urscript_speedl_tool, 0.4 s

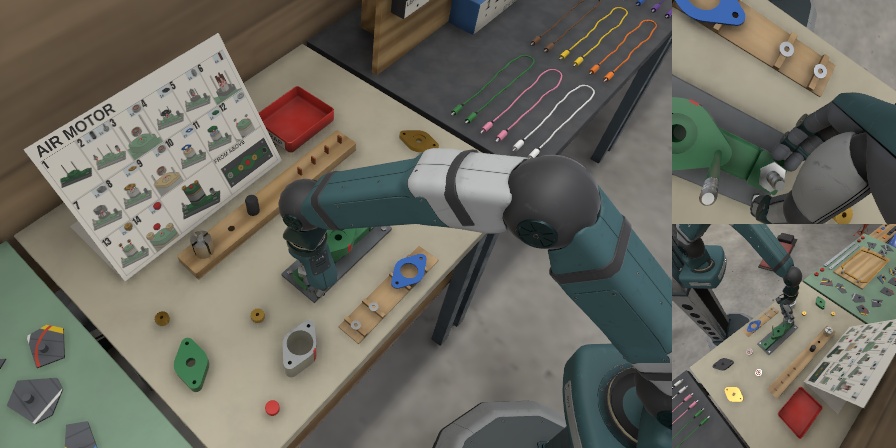R -53 899 541, -34 80 50, 44 61 -66, 37, tips 15 20 124, 21 73 125, 4 73 126. Base. Camera 964, 0 82 58, 100 0 0

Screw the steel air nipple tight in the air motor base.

speedl(in_tool([0.003, 0.002, 0.001, 0.00, -0.23, -0.31]), a=5)
rq_move(230)
set_thumb([0.000, 0.006, -0.003])
set_index([0.000, -0.002, -0.001])
set_middle([0.001, 0.004, -0.001])
set_base([0.000, 0.000, 0.000])
